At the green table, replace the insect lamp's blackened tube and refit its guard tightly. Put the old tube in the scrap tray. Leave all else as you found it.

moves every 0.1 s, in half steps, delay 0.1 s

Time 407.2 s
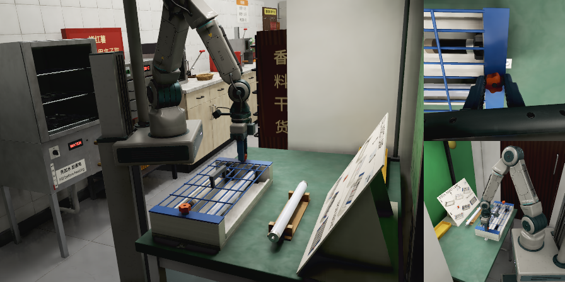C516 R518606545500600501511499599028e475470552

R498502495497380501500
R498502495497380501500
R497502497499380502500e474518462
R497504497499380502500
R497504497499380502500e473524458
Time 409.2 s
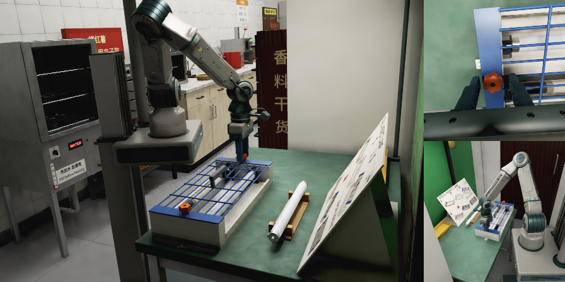C516 R519605545500600500444500417044e458485527

R501500503498620499500
R500498500498622499500
R500498500500622500500e526472538
R500500500499622497500
R500500500499622497500
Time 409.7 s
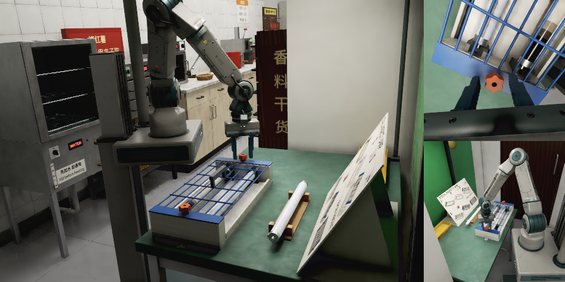C516 R519605545500600500401500512044e465476538

R500500500498622499500
R500500500500624500500e525482535
R501500498501622498500
R500498500501622498500
R500498500498622499500
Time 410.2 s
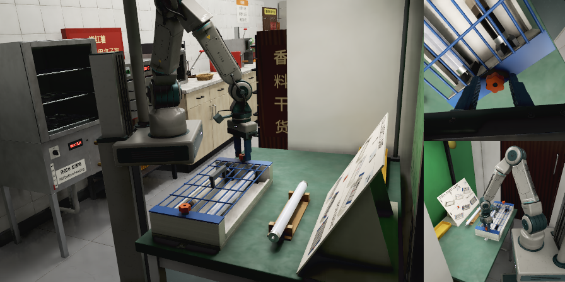C516 R519605545500600501467500595044e472471549

R500500500498622499500
R500500500501622498500
R500500500501622498500
R500500500500622500500e520494527
R500500500500622500500
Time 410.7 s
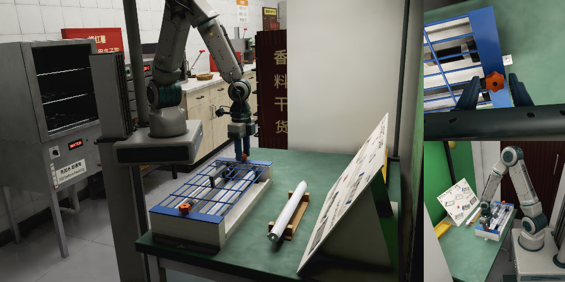C516 R519605545500600500571500571044e479468558

R500500500501622498500
R500500500501622498500
R500500500500622500500
R500500500500622500500
R501500503501622498500
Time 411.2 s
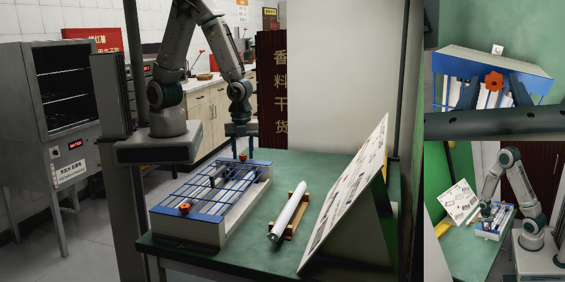C516 R518605545500600500594501467044e485467566

R499500502501622498500
R500500500500620500500e517500522
R500500500500620500500
R500500500500622500500
R500500500500622500500
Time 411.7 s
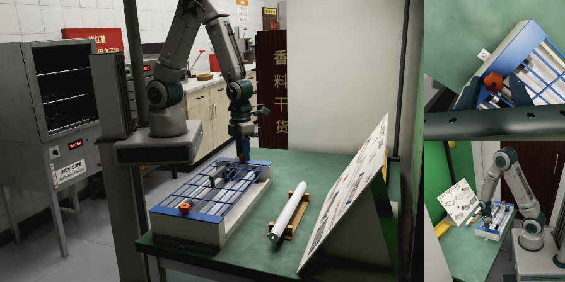C516 R518606545500600500512500401044e490467573

R502500501500616500500
R500502500501590498500
R500502500500560500477
R498500499500532500500
R500500500500506500500
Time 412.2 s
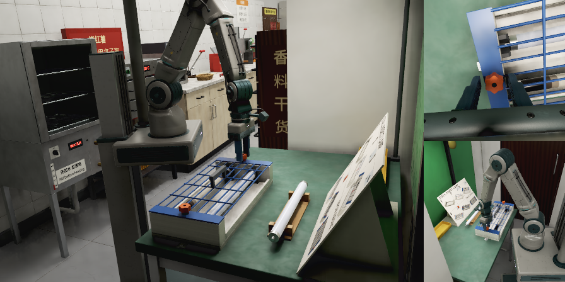C516 R518606544500600500444500417029e494468578

R500498500500456500500
R500498500500408500500e480496475
R500498500500382500500
R500498500500378500490
R500498500497380501500
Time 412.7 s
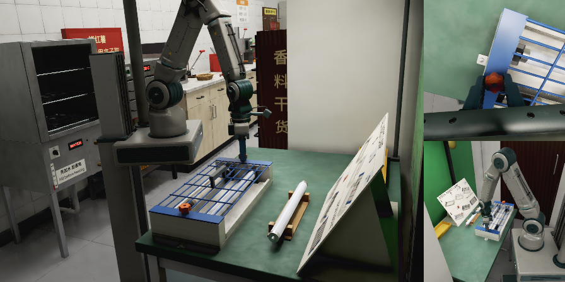C516 R518606545500600501506501400028e491468574

R501498498497380501500e477498472
R501498498498380499500
R501498498500380500500
R501498498500380500500
R499498497500380500500
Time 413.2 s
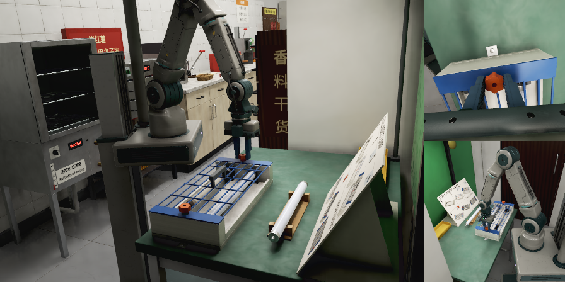C516 R518606545500600500595500470028e484467565

R500498496500380500500
R500498496499380502500
R501498496499380502500e477504470
R501498496499380502500
R501498496499380502500
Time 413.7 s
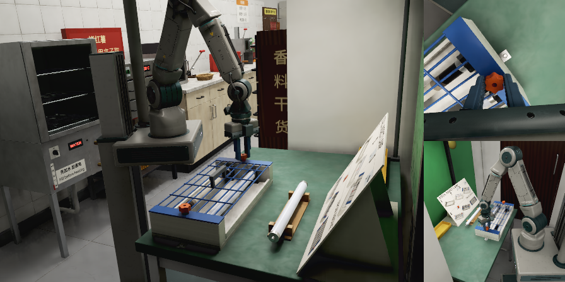C516 R518605545500600501570500571028e479469558

R501498496499380502500
R501498496499380502500e476508467
R501498496500380500500
R501498498500380500500
R501498498499380502500e474514462
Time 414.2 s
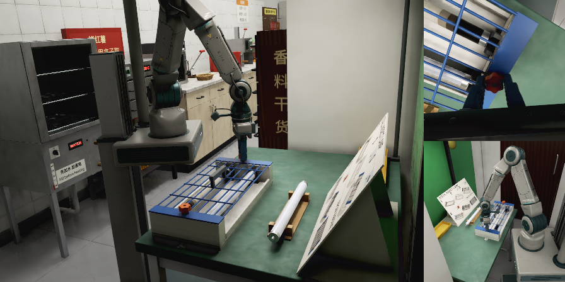C516 R518605545500600501468499595028e473471549

R501498498499380502500
R501498498500380500500
R500498500502378501500
R500498500501378503500e470526454
R500498500501380503500
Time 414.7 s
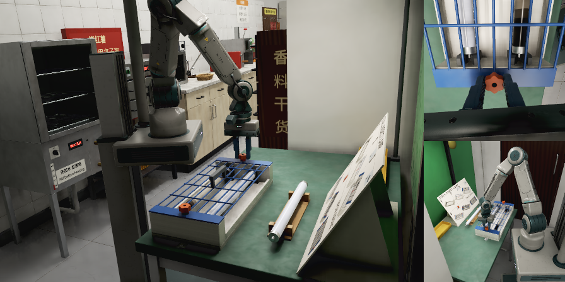C516 R519605545500600500401500514028e465476539

R500498500501380503500
R500498500501380503500e472534457
R500498500501380503500
R500498500501380503500
R500498500501388503500e476536461
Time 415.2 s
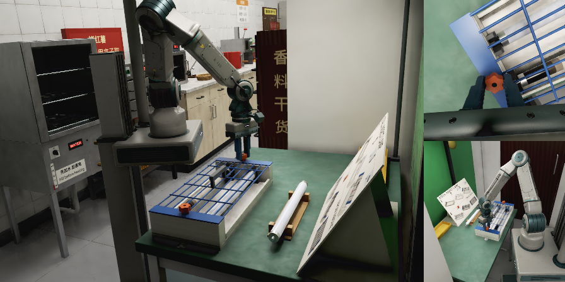C516 R519605545500600500442500419028e458484528

R500498500501428503500
hold
R500498500500496500500
R500498500500500500500
hold
R500500500500500500500
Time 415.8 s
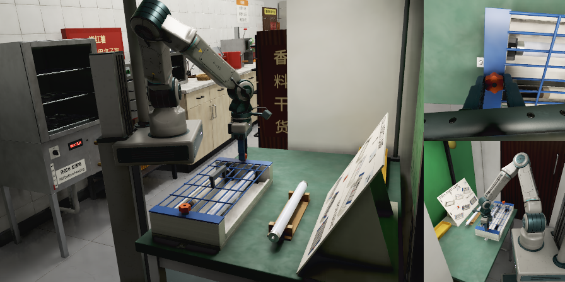C516 R519605545500600500471500404028e456488524

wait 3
R500500500500518500516
R500498500500542500500
R500498500500576500500
R499500502498604499500e522470532
R499500502498618499500
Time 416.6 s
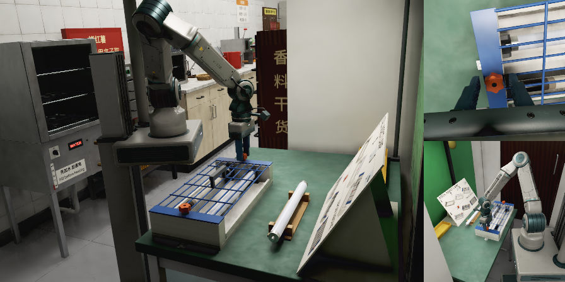C516 R519605545500600501444500417044e458485527

R500500500498622499500
R501500498499624497500
R500500500499624497500
R498498499500622500500e525474540
R500498500500622500500
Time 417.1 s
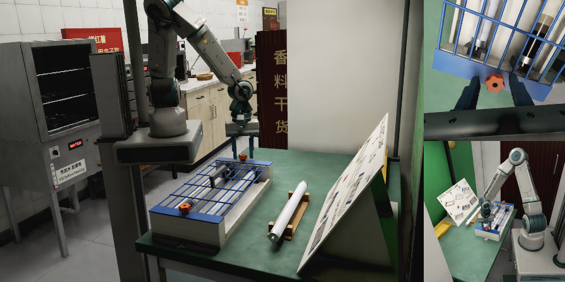C516 R519605545500600500403500524044e467475541

R500500500499622497500
R500500500498622499500
R500498500500622500500e523486535
R500498500501622498500
R500500500499622497500
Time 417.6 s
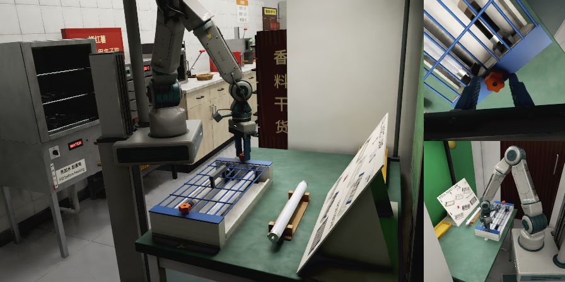C516 R519605545500600500478500598044e474470551

R500500500500622500500
R500500500500622500500
R500500500501622498500e520494527
R500500500501622498500
R500500500500622500500
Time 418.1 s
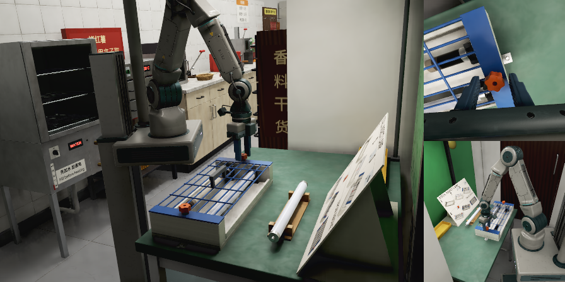C516 R519605545500600500578500562044e480468559

R500500500500622500500
R500500500500622500500
R498500499501622498500
R500500500501622498500e516498525
R499500502500622500500
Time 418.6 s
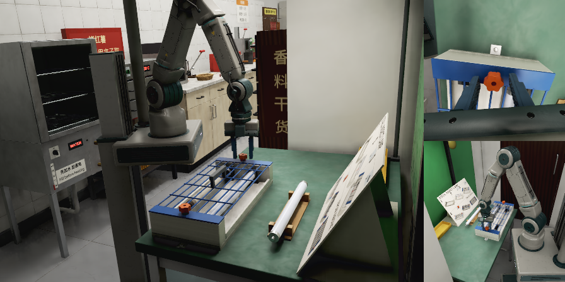C516 R518605544500600501594500467044e485467566

R500500500500622500500
R502500501500622500500
R500500500500620500500e518500524
R500500500500620500500
R500500500500616500500
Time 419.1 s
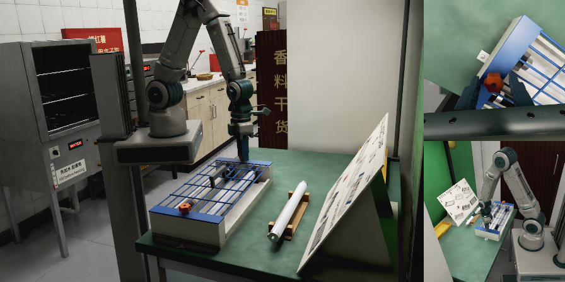C516 R518605544500600500501500400044e491467574

R500500500500590500500
R500500500500560500476
R498500499500532500500
R500500500500506500500
R500500500500456500500
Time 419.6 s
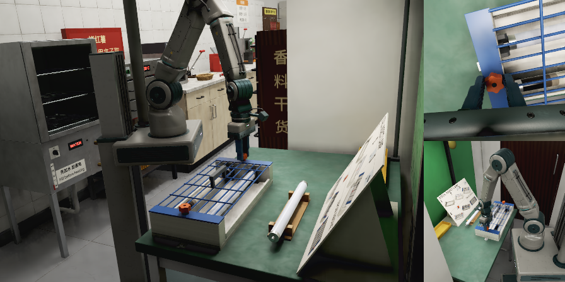C516 R518605544500600500444500417028e493468578

R500500500500408500500
R500500500498382499500
R500498500498378499490
R501498498498380499500
R501498498498380499500
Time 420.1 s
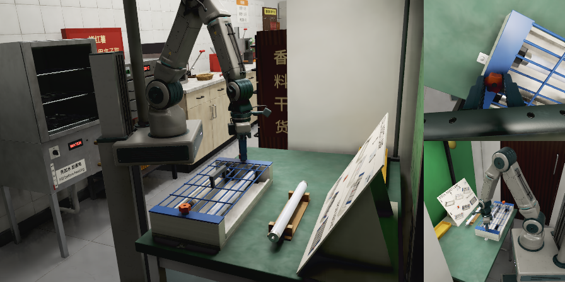C516 R518605545500600501527501404028e489467572

R499498497498380499500
R501498498498380499500
R501498498497380501500
R501496496498378499500
R501496496498380499500
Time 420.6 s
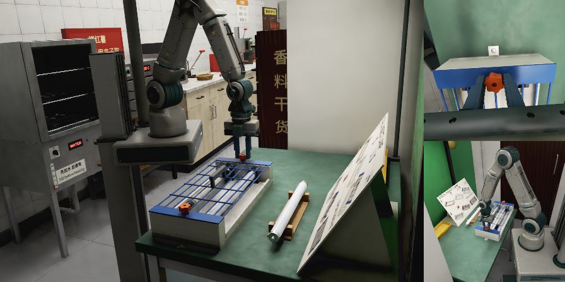C516 R518605545500600501598501480028e484467565

R501496496498380499500e475502471
R501496496500380500500
R501496496499380502500
R501496496497380501500
R501496496498380499500
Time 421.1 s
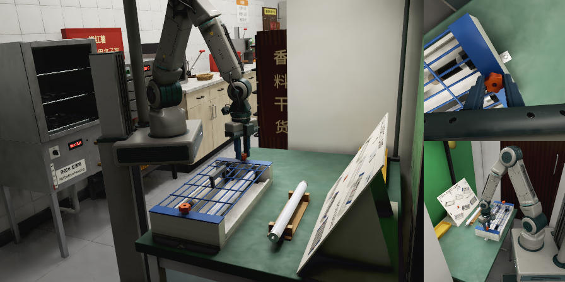C516 R518605545500600501562500578028e478468558

R503494497499378502500e474506468
R503494497499378502500
R503494497500380500500
R503494499500380500500e471510465
R503494499500380500500
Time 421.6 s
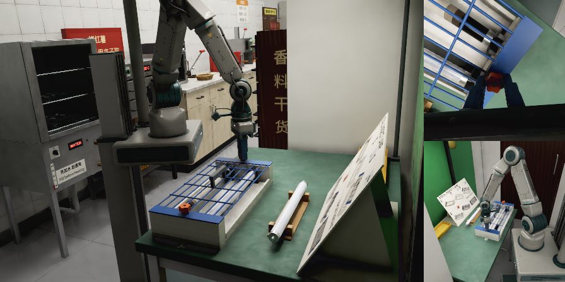C516 R518605545499600500458499591028e472471549

R503494499500380500500
R503494499500380500500
R502494501501378503500e466522455
R502494501501378503500
R502494501501380503500
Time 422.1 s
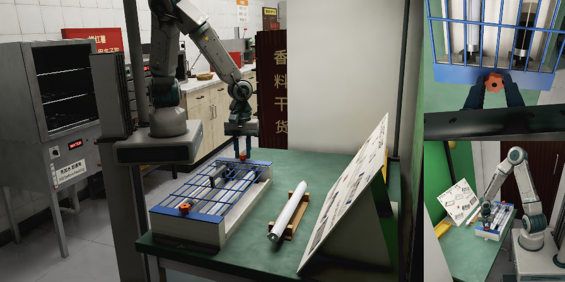C516 R519605545500600500400500504028e465476538

R502494501501380503500
R500494500501380503500e468534455
R500494500501380503500
R500494500501388503500
R500494500502428501500
